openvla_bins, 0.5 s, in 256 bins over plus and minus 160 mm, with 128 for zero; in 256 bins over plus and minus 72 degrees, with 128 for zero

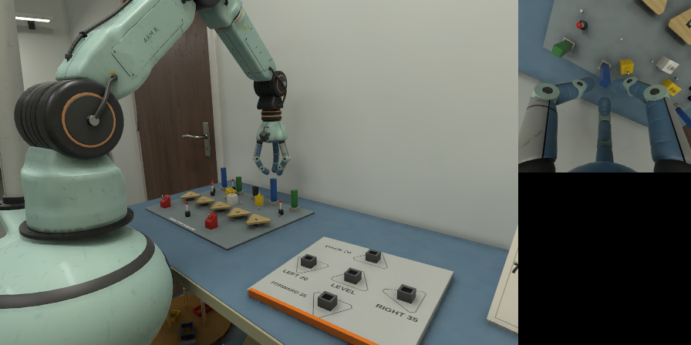R 42 -7 1018, 4 97 23, -70 -14 70, 25, tips 0 -24 145, 16 9 144, -16 9 144. Base. Camera 348, -4 -97 -23

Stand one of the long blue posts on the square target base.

128 145 132 128 128 128 66 128 129 128 128 128 128 128 128 128 128 128 128
